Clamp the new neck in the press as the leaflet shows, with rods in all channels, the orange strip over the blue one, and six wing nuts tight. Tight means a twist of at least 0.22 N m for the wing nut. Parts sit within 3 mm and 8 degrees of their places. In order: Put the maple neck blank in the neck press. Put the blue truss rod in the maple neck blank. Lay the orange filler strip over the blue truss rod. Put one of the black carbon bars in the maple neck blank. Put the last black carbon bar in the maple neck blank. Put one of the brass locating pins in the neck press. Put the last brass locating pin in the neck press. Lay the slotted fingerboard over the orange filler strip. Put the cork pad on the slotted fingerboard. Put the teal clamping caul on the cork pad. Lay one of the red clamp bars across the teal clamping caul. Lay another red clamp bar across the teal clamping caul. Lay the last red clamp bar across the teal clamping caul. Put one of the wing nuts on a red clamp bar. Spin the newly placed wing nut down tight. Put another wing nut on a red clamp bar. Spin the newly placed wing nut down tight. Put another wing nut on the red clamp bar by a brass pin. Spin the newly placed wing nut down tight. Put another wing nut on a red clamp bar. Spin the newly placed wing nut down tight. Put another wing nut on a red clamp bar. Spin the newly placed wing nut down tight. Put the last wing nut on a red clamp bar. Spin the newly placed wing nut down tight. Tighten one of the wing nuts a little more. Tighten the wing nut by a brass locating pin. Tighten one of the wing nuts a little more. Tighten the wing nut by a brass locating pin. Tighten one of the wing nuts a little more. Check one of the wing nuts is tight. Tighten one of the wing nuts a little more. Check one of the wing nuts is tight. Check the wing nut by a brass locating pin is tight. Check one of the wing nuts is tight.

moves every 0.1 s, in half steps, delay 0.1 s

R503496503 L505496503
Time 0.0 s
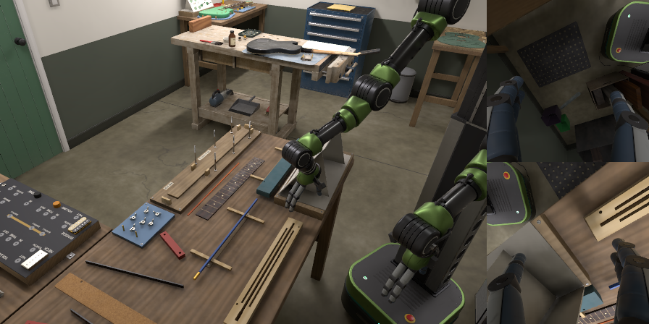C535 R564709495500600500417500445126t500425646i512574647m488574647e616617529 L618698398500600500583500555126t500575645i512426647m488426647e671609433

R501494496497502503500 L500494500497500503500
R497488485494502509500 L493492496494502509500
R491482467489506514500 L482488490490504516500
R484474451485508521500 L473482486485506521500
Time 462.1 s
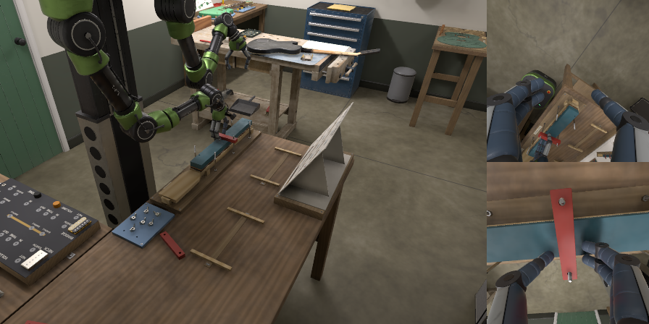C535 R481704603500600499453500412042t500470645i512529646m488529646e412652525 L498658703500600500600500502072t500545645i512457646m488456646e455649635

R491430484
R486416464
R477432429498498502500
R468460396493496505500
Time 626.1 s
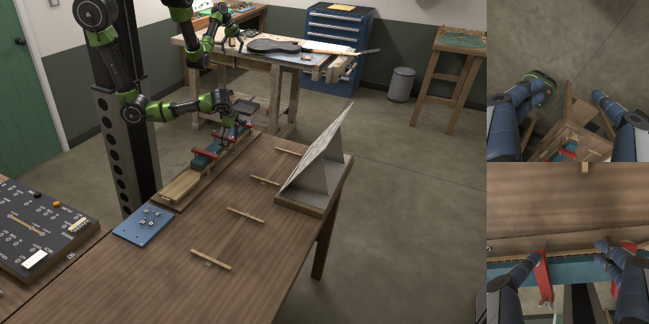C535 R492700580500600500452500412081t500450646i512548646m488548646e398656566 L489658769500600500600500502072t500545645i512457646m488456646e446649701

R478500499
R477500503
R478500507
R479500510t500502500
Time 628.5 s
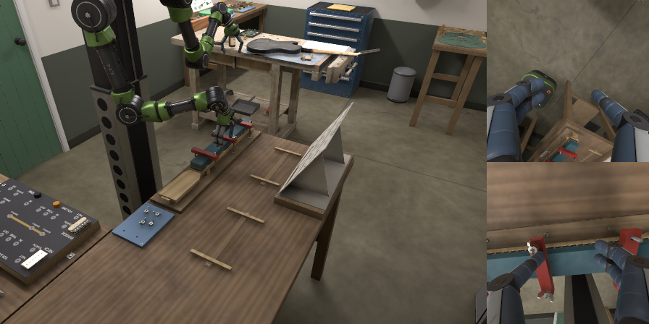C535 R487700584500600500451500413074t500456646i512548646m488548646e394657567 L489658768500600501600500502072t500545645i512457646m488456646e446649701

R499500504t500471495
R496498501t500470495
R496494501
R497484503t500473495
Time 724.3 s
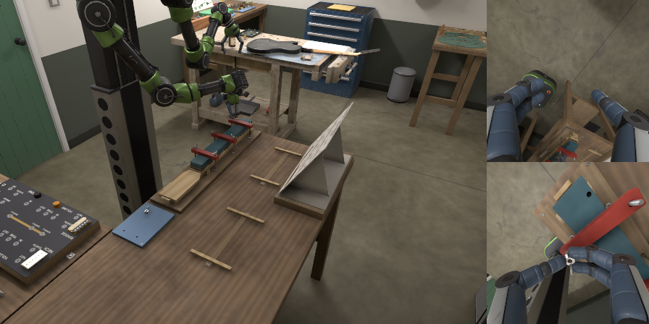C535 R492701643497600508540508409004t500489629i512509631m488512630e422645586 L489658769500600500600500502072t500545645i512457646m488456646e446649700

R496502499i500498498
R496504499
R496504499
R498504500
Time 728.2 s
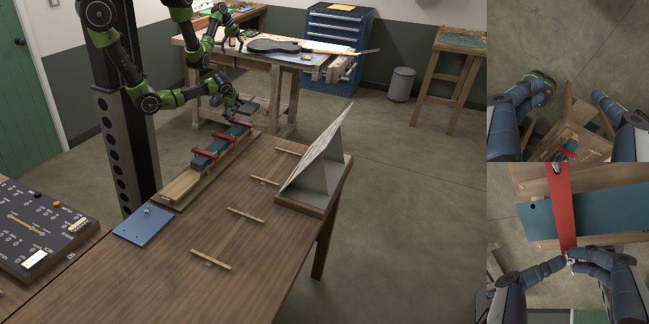C535 R493704642504600507446508416004t500490629i512509630m488512631e406653582 L489658769500600500600500502072t500545645i512457646m488456646e446649701

R498498502500532498500
hold
hold
hold
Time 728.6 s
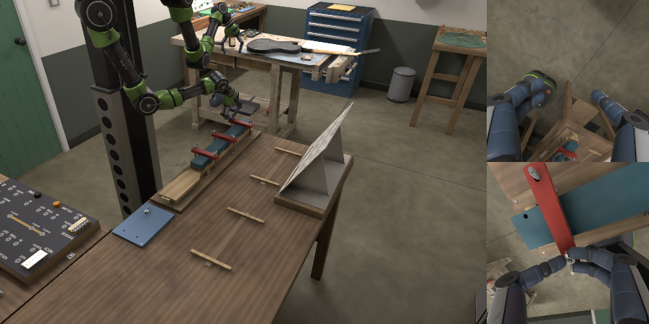C535 R493704642506600506431508428004t500490629i512509630m488512631e403653581 L489658769500600500600500502072t500545645i512457646m488456646e446649701

hold
R498498502498498502500t500502499m500496498
R498494500498494502500t500501500i500499500m500499500
R499490496496484501500t500499500i500501500m500501500
R498484489496472501500t500498500i500502500m500502500
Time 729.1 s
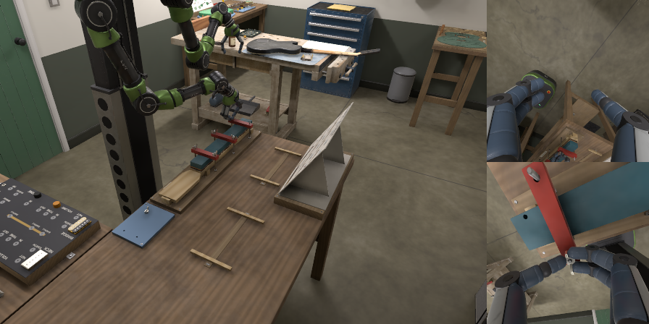C535 R493704642506600506431508428004t500490629i512509630m488512631e404653582 L489658769500600500600500502072t500545645i512457646m488456646e446649701

R496478481495464503500t500496500i500504500m500503500
R496478472495460503500t500495500i500506500m500505500
R497482469495460503500t500487500i500514500m500512500
R497488467493460503500t500480502i500521502m500519503
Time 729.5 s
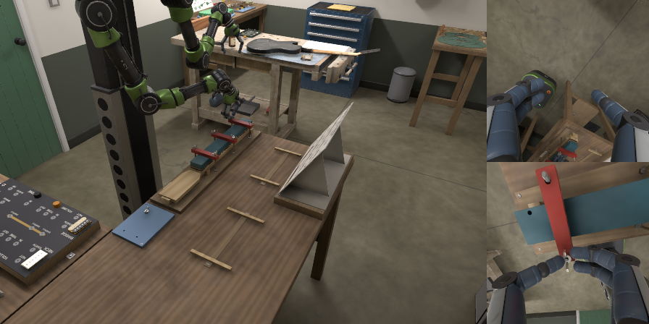C535 R493701640504600504445505417010t500486629i512512630m488515631e405653581 L489658769500600500600500502072t500545645i512457646m488456646e446649701

R496492470493460503500t500474513i500526513m500525514
R498496475495462503500t500475516i500522514m500524515
R496498483495468503500
R497498487495474503500t500491506i500510506m500508504
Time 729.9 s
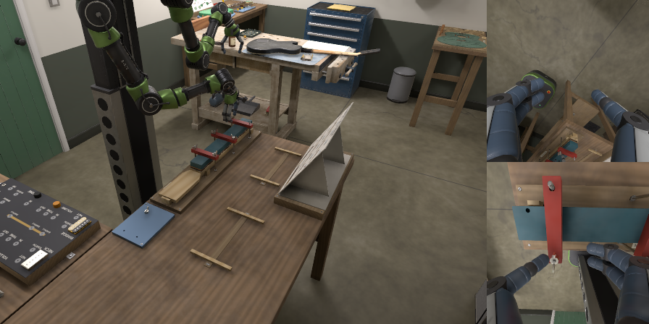C535 R493699635502600501465502406062t500460640i512538641m488540643e408652581 L489658769500600500600500502072t500545645i512457646m488456646e446649701

R495498493497482503500
hold
Rt500499500
R498498500500500500500
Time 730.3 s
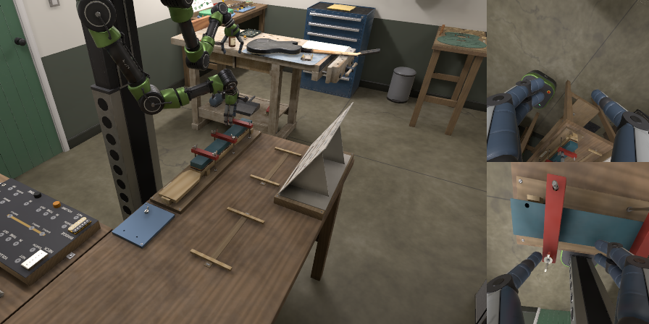C535 R492699633500600499477499403080t500451646i512548647m488548647e410652581 L489658769500600500600500502072t500545645i512457646m488456646e446649701

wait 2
R497498497
R498498491
R499498487
R500498484
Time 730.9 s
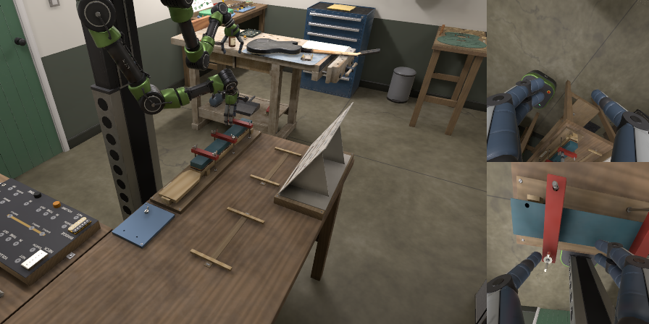C535 R493699633500600499477499403080t500451645i512549647m488548647e410652581 L489658769500600500600500502072t500545645i512457646m488456646e446649700

R500498484
R499498485
R499498485
R497498485
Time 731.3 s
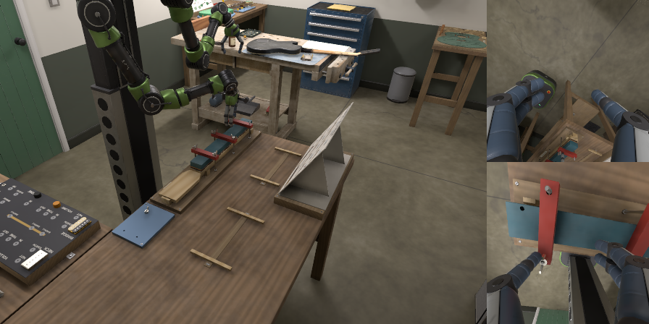C535 R493699631500600499477499403081t500451645i512549647m488548647e410652580 L489658769500600500600500502072t500545645i512457646m488456646e446649700

R495500485t500501500
R493500484
R491500484t500504501
R488500483t500505501
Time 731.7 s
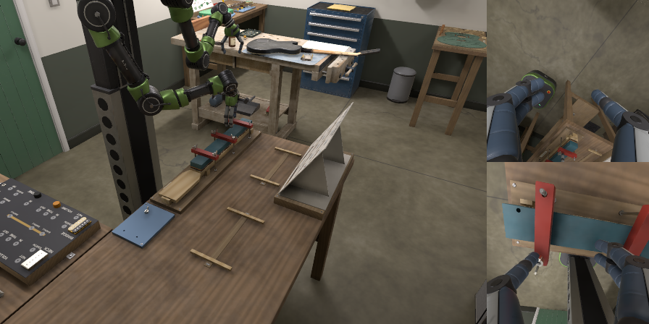C535 R493699629500600499477499403084t500447645i512549647m488548647e409652579 L489658769500600500600500502072t500545645i512457646m488456646e446649701

R485500484t500506501
R482500488t500507500
R481500492
R481498496t500506500
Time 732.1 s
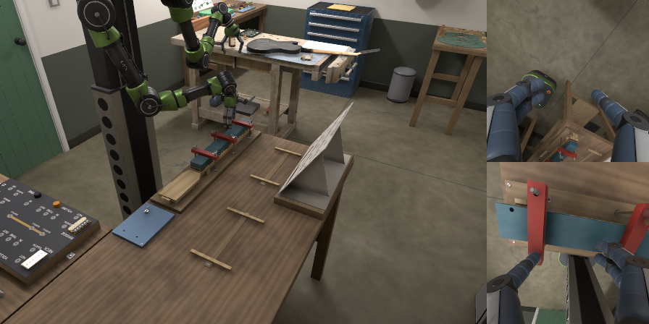C535 R492699626500600499477499403082t500449646i512549647m488548647e407653578 L489658769500600500600500502072t500545645i512457646m488456646e446649700

R480498497
R479500501
R481500504t500501500
R482500506
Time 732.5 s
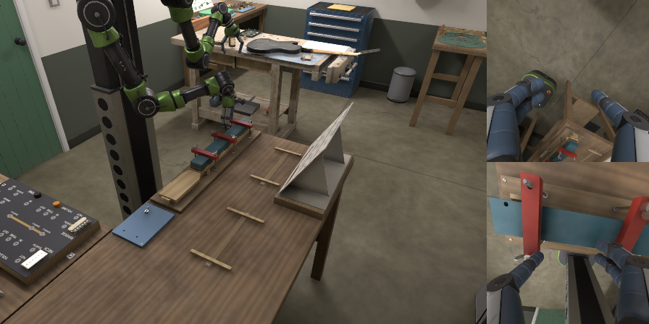C535 R489699626500600499476499403077t500454646i512549647m488548647e405654577 L489658769500600500600500502072t500545645i512457646m488456646e446649700

R484500509t500498500
R485500511
R489500512t500497500
R491498514t500496500
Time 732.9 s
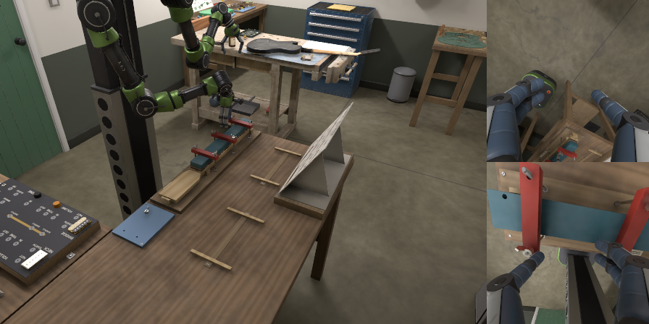C535 R487699627500600499477499403076t500455646i512549647m488548647e403654577 L489658769500600500600500502072t500545645i512457646m488456646e446649701

R492498517t500495500
R494498517t500494499
R498498516
R503498515t500494499
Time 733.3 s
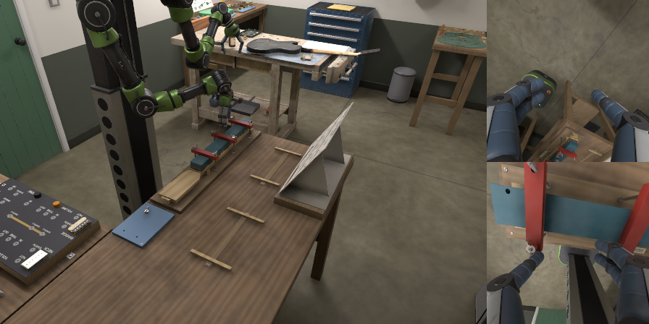C535 R486699629500600499477499403077t500454646i512549647m488548647e403654578 L489658769500600500600500502072t500545645i512457646m488456646e446649701

R505498513t500494500
R509498514t500493500
R511498513
R514498511t500493500
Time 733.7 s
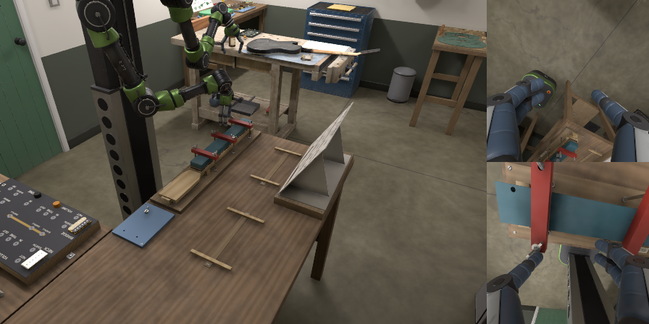C535 R486699631500600499477499403079t500452645i512549647m488548647e405654579 L489658769500600500600500502072t500545645i512457646m488456646e446649701

R515500506
R516500504
R515498499t500498499
R515498497
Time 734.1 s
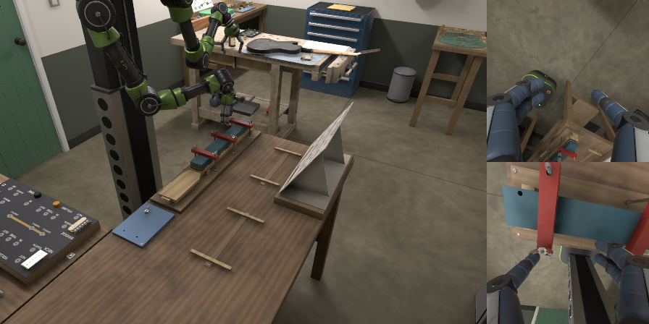C535 R489699633500600499477499403084t500447646i512549647m488548647e407653580 L489658769500600500600500502072t500545645i512457646m488456646e446649701

R515498495t500501500
R514498493
R512498491t500503500
R511498486t500503500
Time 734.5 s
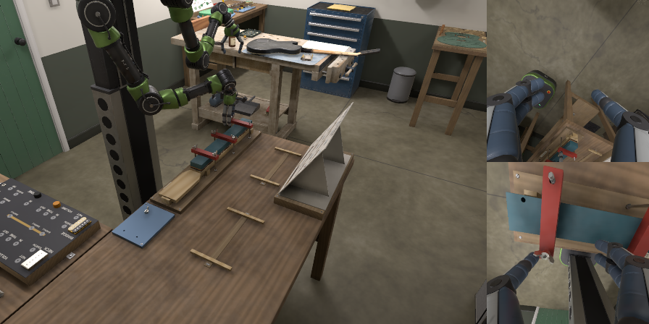C535 R491699633500600499477499403084t500447645i512549647m488548647e409652580 L489658769500600500600500502072t500545645i512457646m488456646e446649701

R510498484t500504500
R508498483t500504500
R504498482t500505500
R502498482
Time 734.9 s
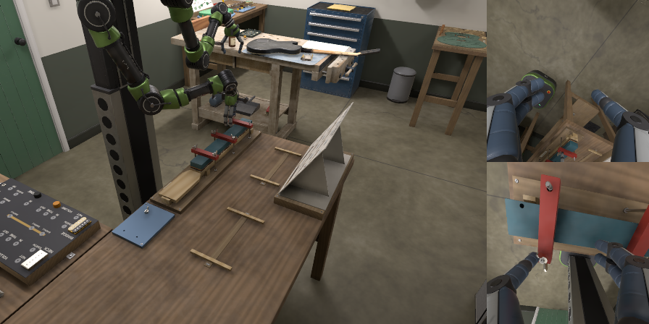C535 R492699631500600499477499403084t500448645i512549647m488548647e409652580 L489658769500600500600500502072t500545645i512457646m488456646e446649701

R498498481t500506501
R496498481
R492500482t500507501
R489500483
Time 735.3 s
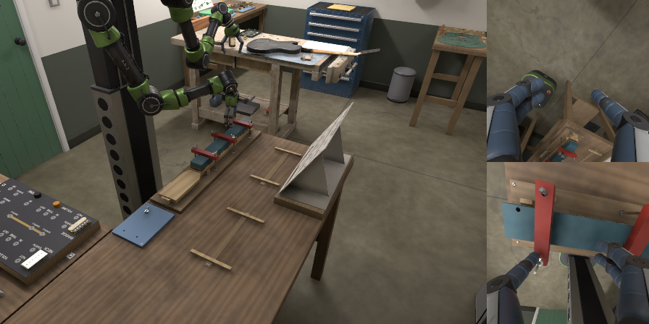C535 R493699629500600499477499403083t500448645i512549647m488548647e409652579 L489658769500600500600500502072t500545645i512457646m488456646e446649700

R485500484
R484500488t500506500
R483500492
R483498494
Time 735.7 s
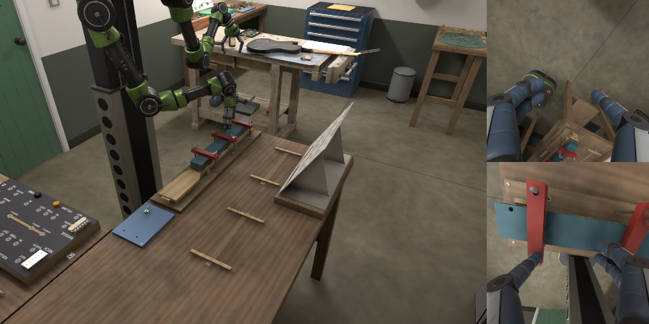C535 R491699626500600499477499403079t500452646i512549647m488548647e407653578 L489658769500600500600500502072t500545645i512457646m488456646e446649700

R482498498t500502500
R481498502t500501500
R481498504t500499500
R482498506t500498500
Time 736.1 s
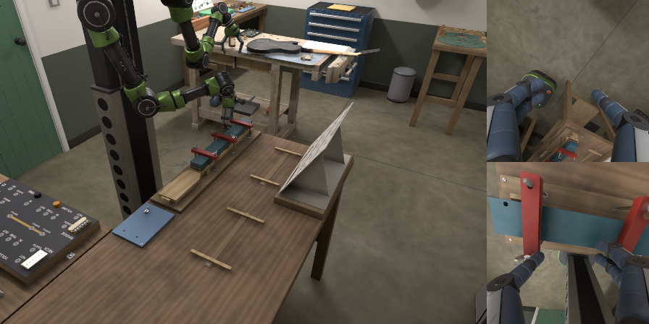C535 R489699626500600499476499403076t500455646i512549647m488548647e405654577 L489658769500600500600500502072t500545645i512457646m488456646e446649700

R484498509t500497500
R485498511
R487498511t500496500
R491498514
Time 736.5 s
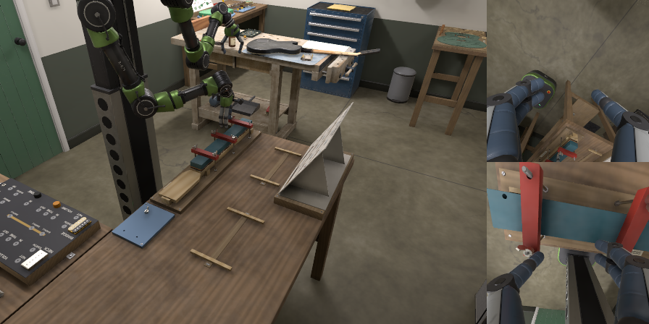C535 R487699627500600499476499403077t500454646i512549647m488548647e403654577 L489658769500600500600500502072t500545645i512457646m488456646e446649701

R493500515t500495500
R494500515t500495499
R499500514t500494499
R501498515t500494499
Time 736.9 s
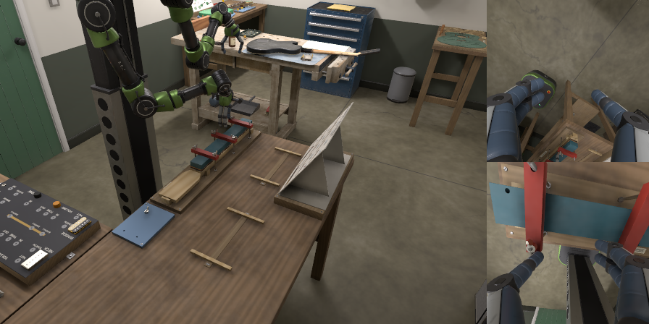C535 R486699629500600499477499403078t500454646i512549647m488548647e403654577 L489658769500600500600500502072t500545645i512457646m488456646e446649701

R505498515
R509498514t500494500
R511498513
R514498509t500494500
